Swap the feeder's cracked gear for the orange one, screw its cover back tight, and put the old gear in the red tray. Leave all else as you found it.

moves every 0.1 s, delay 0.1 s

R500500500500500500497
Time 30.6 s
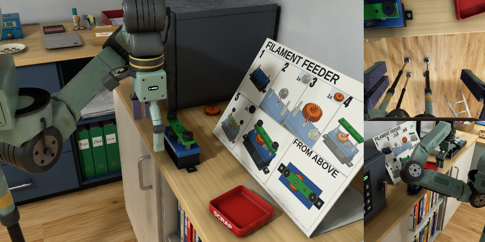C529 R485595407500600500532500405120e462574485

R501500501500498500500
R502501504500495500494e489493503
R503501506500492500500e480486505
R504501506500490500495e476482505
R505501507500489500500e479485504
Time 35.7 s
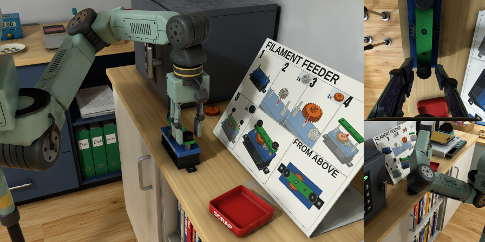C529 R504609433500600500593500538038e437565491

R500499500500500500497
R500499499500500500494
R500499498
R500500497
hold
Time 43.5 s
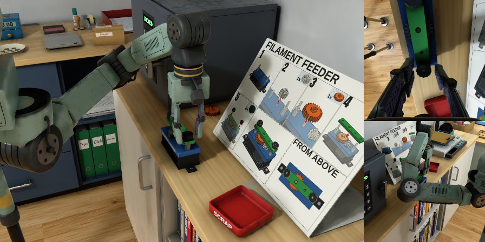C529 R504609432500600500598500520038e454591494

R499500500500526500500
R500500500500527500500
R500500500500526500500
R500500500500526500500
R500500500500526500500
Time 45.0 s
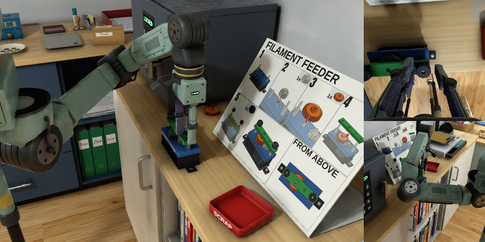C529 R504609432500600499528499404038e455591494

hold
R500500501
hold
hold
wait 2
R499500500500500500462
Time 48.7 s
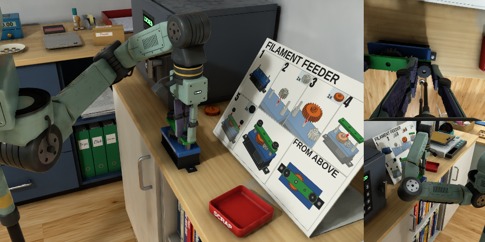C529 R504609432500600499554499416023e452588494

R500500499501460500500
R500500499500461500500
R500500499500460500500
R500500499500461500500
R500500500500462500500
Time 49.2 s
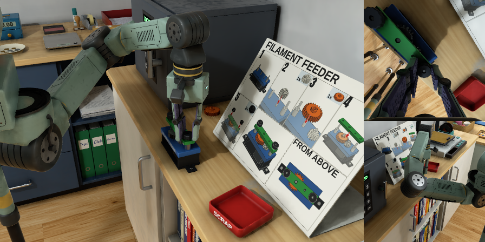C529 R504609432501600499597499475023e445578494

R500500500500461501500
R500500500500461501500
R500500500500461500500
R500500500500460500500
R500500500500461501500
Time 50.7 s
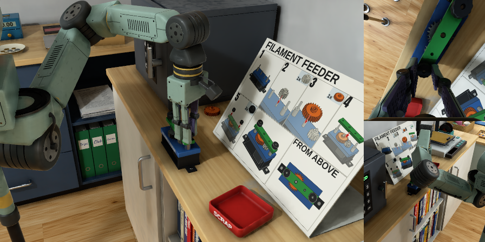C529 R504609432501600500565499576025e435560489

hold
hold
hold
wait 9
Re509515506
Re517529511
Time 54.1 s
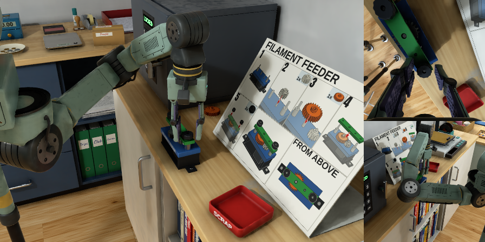C529 R504609432501600500599499484038e454591494

hold
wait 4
R499500500500500500462
hold
R500500500
hold
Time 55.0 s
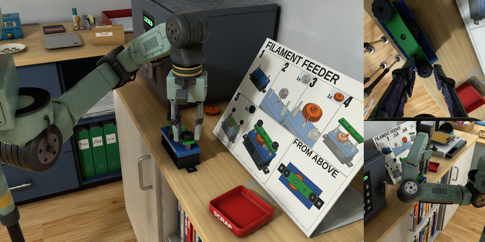C529 R504609432501600499599499483030e454592494

hold
hold
hold
R500500500
hold
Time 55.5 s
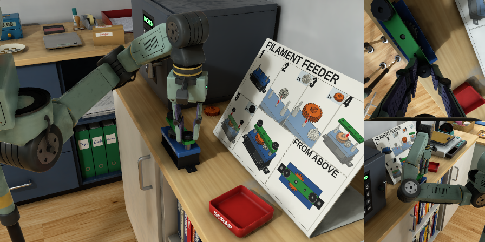C529 R504609432501600499599499483024e454592494

hold
hold
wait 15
R500500500500494500500
R500500500500480500500
R500500500500469500500
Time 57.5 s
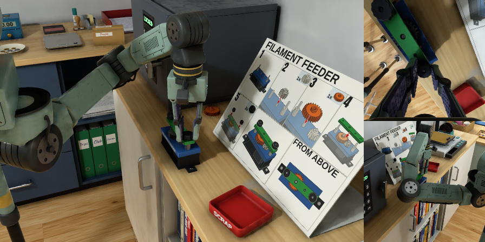C529 R504609432501600499599499487024e454591494

R500500500500464500500
R500500500500463500500
R500500500500464500500
R500500500500464500500
R500500500500464500500
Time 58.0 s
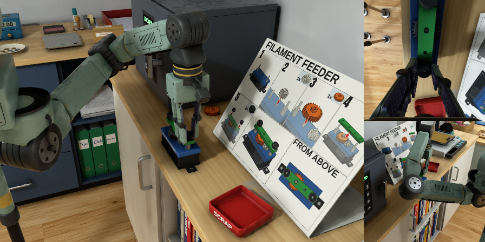C529 R504609432501600500587499549024e448582495

R500500500500463500500
R500500500500464500500
R500500500500464500500
R500500500500464500500
R500500499500463500500
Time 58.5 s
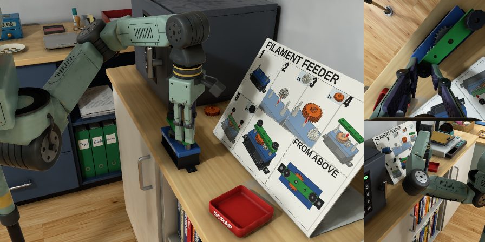C529 R504609432501600501537499593024e442572493

R500500499500463500500
R500500500500464500500
R500500500500464500500
R500500500500463500500
R500500500500500500500
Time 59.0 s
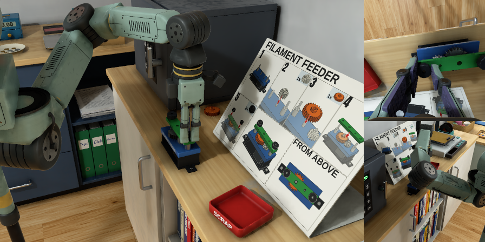C529 R504609432500600501470499595023e436561489

hold
hold
hold
hold
R500500500500500500515
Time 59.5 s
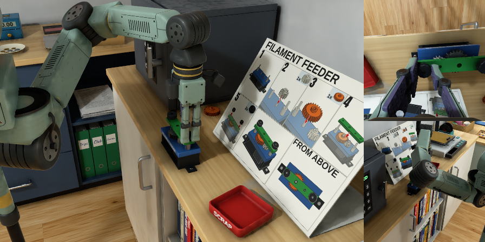C529 R504609432500600501469499595024e436561489

R500500500500500500514
hold
hold
hold
hold
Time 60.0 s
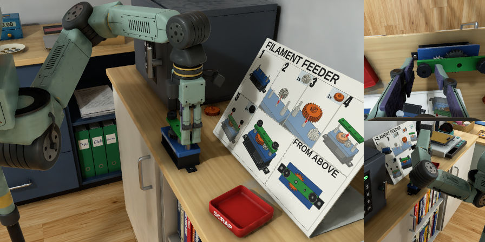C529 R504609432500600501469499595038e436561489

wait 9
Re509515506
Re517529511
Re520534510
Re521534508
Re522534506
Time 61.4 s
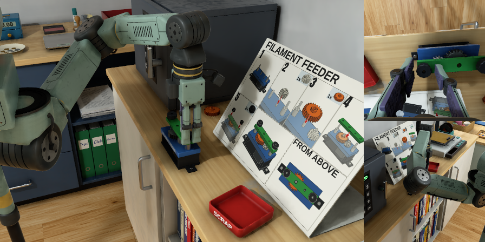C529 R504609432500600501469499595038e441571493

Re523533503
Re519528501
hold
hold
hold
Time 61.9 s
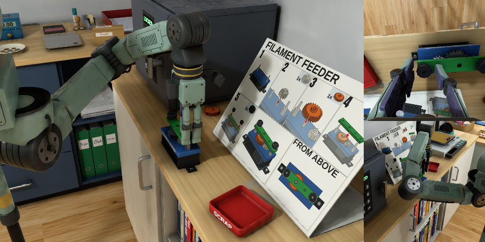C529 R504609432500600501469499595038e451585494

hold
R500500500500504500500
R500500500500515500500
R500500500500524500500
R501500500500528500500
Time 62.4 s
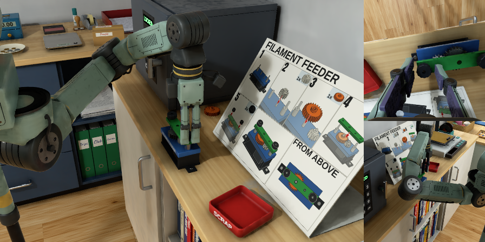C529 R504609432500600501483499599038e451586494

R501500499500529500500
R500500500500528500500
R500500500500527500500
R500500500500527500500
R500500500500528500500
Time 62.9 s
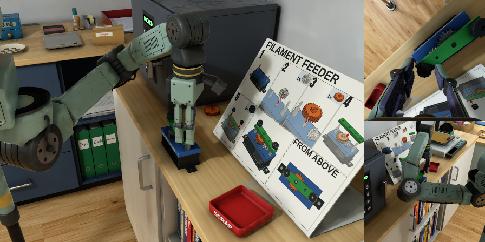C529 R504609432501600501536499593038e454591494

R500500500500528500500
R500500500500527500500
R500500499500528500500
R500500500500528500500
R500500500500528500500
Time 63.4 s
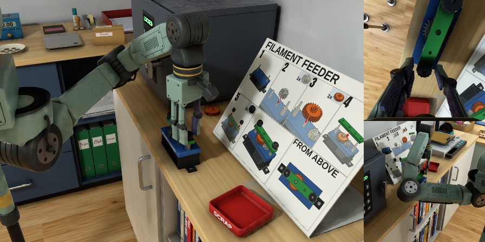C529 R504609432501600500578499562038e454591494

R500500500500528500500
R500500500500528500500
R500500500500528500500
R500500501500527500500
R500500500500528500500
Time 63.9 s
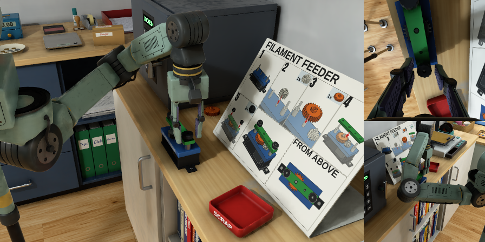C529 R504609432501600500599499514038e454591494

R500500500500528500500
R500500500500528500500
R500500500500528500500
R500500500500528500500
R500500500500528500500
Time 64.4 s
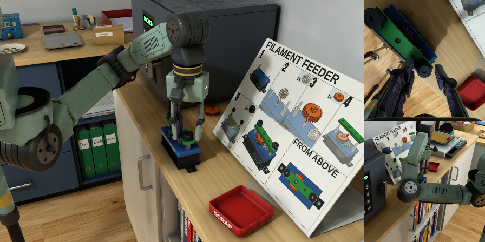C529 R504609432501600499593499463038e454592494

R499500500500528500500
R499500499500528500500
R500500499500527500500
R500500500500527500500
R500500500500528500500
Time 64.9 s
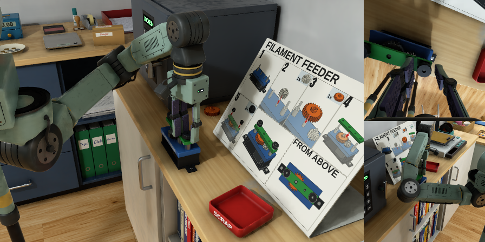C529 R504609432500600499562499421038e454592494

R500500500500528500500
R500500500500523500500
R500500501500513500500
hold
hold
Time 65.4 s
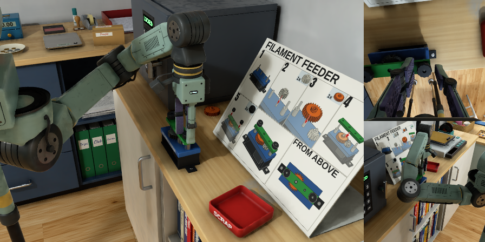C529 R504609432500600499528499404038e454592494

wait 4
R501500499500500500462
hold
R500500500
hold
hold
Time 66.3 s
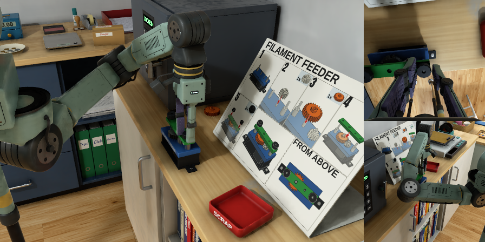C529 R504609432500600499528499404025e454591494

hold
hold
hold
hold
hold
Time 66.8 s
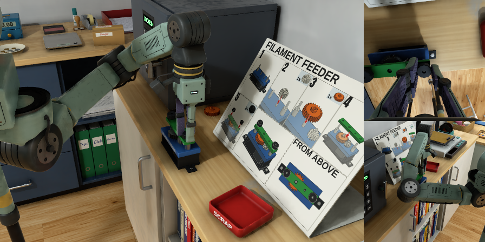C529 R504609432500600499528499404024e454591494

hold
hold
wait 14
R500500500500494500500
R500500500500479500500
R500500500500466500500
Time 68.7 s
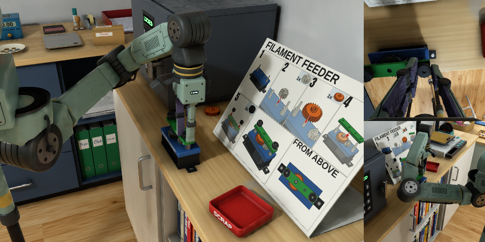C529 R504609432500600499531499405024e454591494

R500500500500462500500
R500500500500462500500
R500500500500461500500
R500500500500461500500
R500500500500461500500
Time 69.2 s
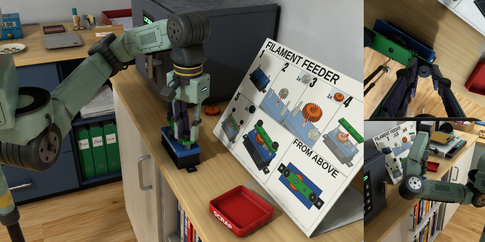C529 R504609432500600499584499446024e448582495

R500500500500460500500
R500500500500461500500
R500500500500461500500
R500500500500461500500
R500500500500461500500
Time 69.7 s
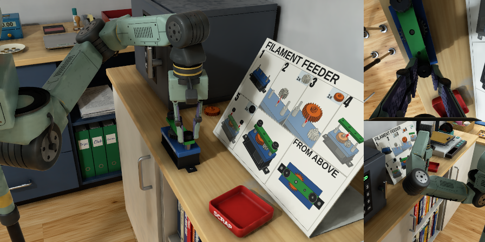C529 R504609432501600500599499516024e441572493

R500500500500462500500
R500500500500462500500
R500500500500461500500
R500500500500461500500
R500500500500500500500
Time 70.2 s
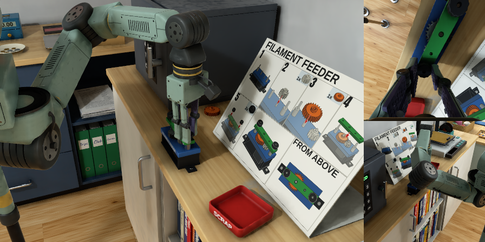C529 R504609432501600500563499578024e435560489

hold
hold
hold
hold
R500500500500500500514
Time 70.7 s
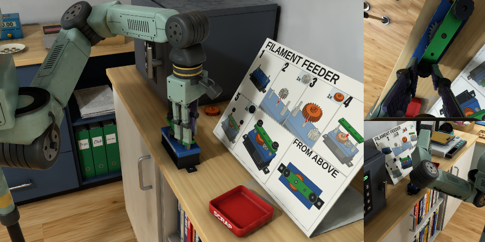C529 R504609432501600500562499578024e435560489

hold
hold
hold
hold
hold
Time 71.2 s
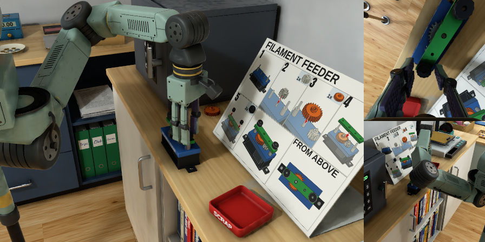C529 R504609432501600500562499578038e435560489

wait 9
Re509515506
Re517529511
Re520534511
Re521534508
Re522534505
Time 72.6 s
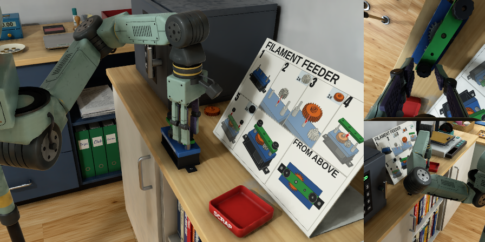C529 R504609432501600500562499578038e441570493

Re522533503
Re519527501
hold
hold
hold
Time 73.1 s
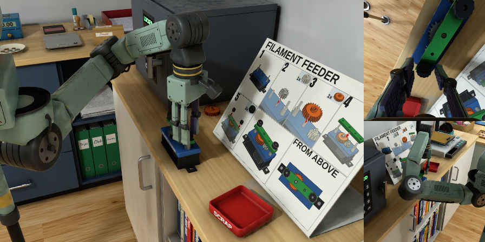C529 R504609432501600500562499578038e450585495

R500500500500505500500
R500500500500517500500
R500500500500526500500
R500500500500530500500
R500500500500531500500
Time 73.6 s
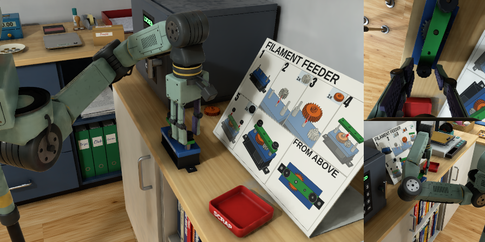C529 R504609432501600500581499558038e451587495

R500500499500531500500
R500500499500531500500
R500500500500530500500
R500500500500530500500
R500500500500530500500
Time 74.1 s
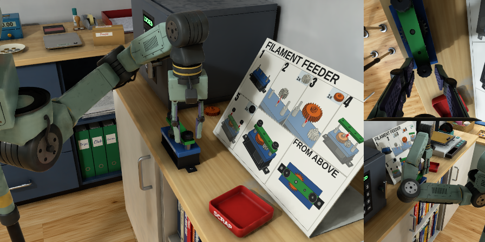C529 R504609432501600499600499504038e454592494

R500500500500531500500
R500501500500530500500
R500501500500530500500
R500500500500530500500
R500499500500530500500
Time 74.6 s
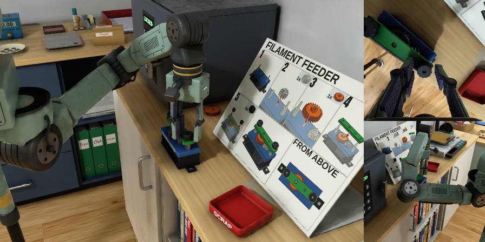C529 R504609432501600499586499449038e454592494

R500500500501530500500
R500500500500531500500
R500500500500531500500
R500500500500526500500
R500500500500514500500
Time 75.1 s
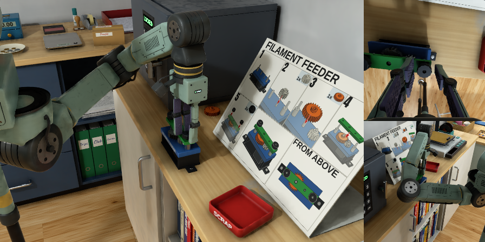C529 R504609432500600499545499411038e454592494

hold
hold
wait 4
R500500499500500500462
hold
R500500500
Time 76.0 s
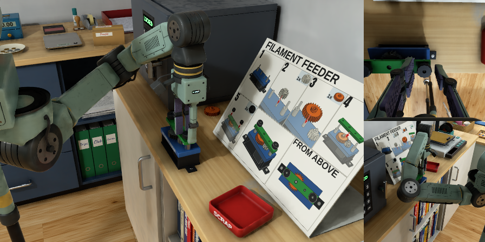C529 R504609432500600499538499408037e454591494

hold
hold
hold
hold
hold
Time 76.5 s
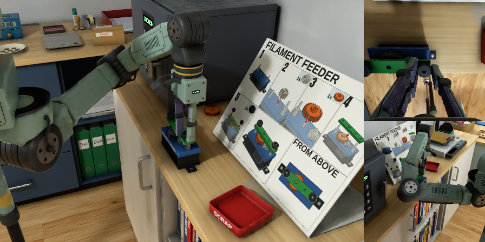C529 R504609432500600499538499408024e454591494

hold
hold
hold
hold
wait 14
R500500500500494500500
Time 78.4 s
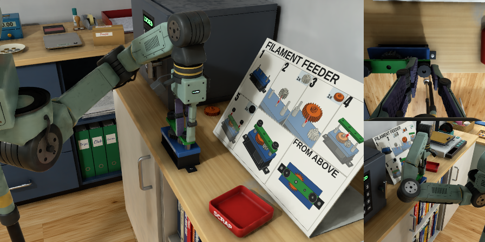C529 R504609432500600498538499408024e454591494

R500500500500480500500
R500500500500467500500
R500500500500462500500
R500500500500462500500
R500500500500463500500
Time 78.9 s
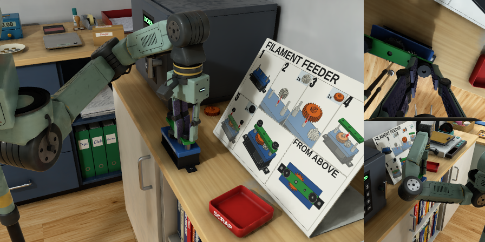C529 R504609432501600498577499436024e450586495

R500500500500462500500
R500500500500462500500
R500500500500463500500
R500500500500463500500
R500500500500462500500
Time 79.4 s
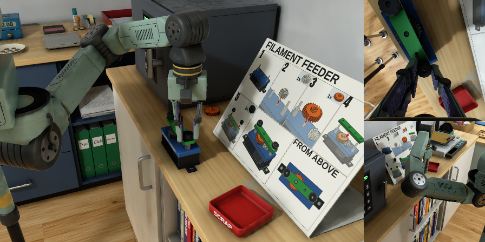C529 R504609432501600499600499502024e444576494

R500500500500462500500
R500500500500461500500
R500500500500462501500
R500500500500462501500
R500500500500461500500
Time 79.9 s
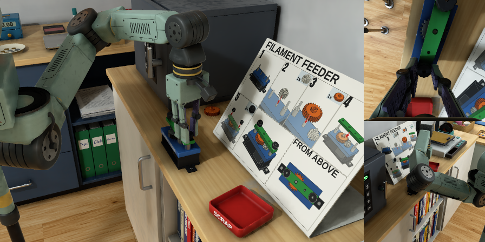C529 R504609432501600500574499567024e438565491

R500500500500462500500
R500500500500500500500
hold
hold
hold
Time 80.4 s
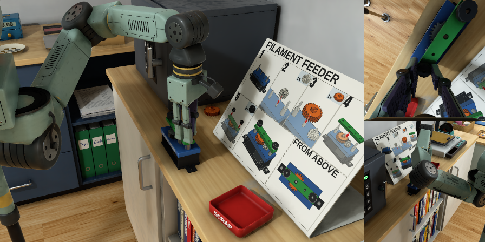C529 R504609432501600501558499582024e435561490

hold
R500500500500500500514
hold
hold
hold
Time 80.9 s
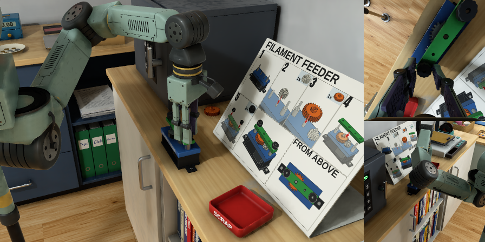C529 R504609432501600501558499582034e435561490

hold
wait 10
Re509515506
Re517529511
Re520534510
Re521534508
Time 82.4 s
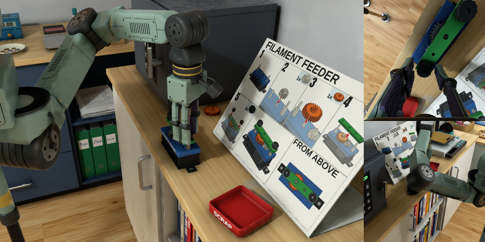C529 R504609432501600500558499582038e439567492

Re522534505
Re523533503
Re519527501
hold
hold
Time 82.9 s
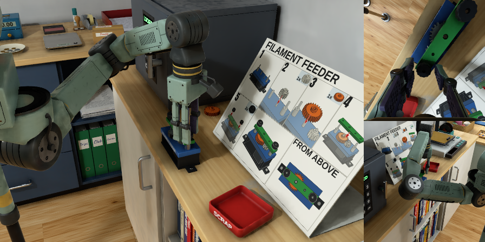C529 R504609432502600500558499582038e450584495

hold
R500500500500504500500
R500500500500513500500
R500500500500520500500
R500500500500523500500
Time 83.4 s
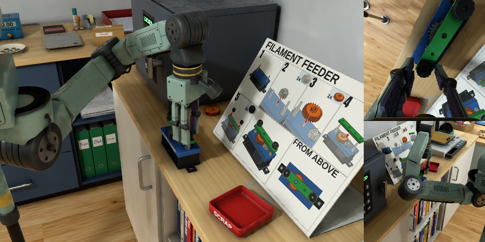C529 R504609432502600500565499576038e451586495

R500500500500523500500
R500500499500523500500
R500500500500523500500
R500500500500523500500
R500500500500523500500
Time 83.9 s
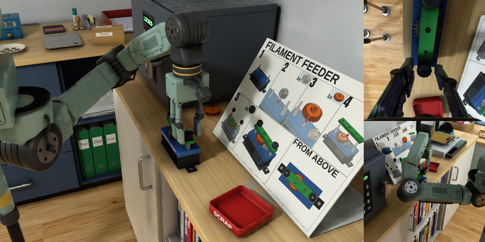C529 R504609432502600500591499542038e454591494

R500500500500523500500
R500500500500523500500
R500500500500523500500
R500500500500519500500
R500500500500510500500
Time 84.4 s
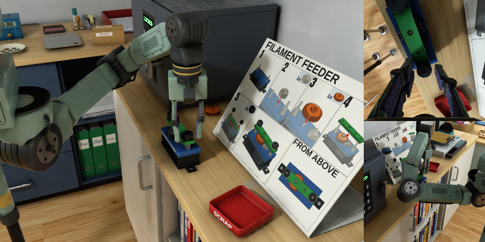C529 R504609432501600499600499499038e454592494

hold
hold
hold
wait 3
R500500500500500500462
hold
